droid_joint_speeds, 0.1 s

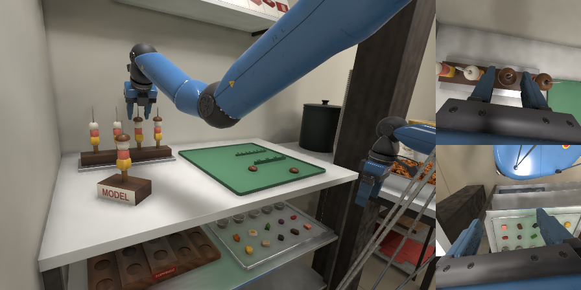R joints 5 -44 141 0 -94 -5, 192 -224 816, 7 0 -100, 0 100 0, 94. L joints 10 45 71 11 -82 163, 784 292 1013, 57 -9 -82, -15 -99 0, 46. Torso joints 657. Camera -2 560 1129, 75 -61 -26, -62 -78 6

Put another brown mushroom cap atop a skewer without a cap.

[0.00, 0.00, 0.00, 0.00, 0.00, 0.00, 0.00, 0.06, -0.24, 0.61, 0.03, -0.38, 0.02, 0.52, 0.000]
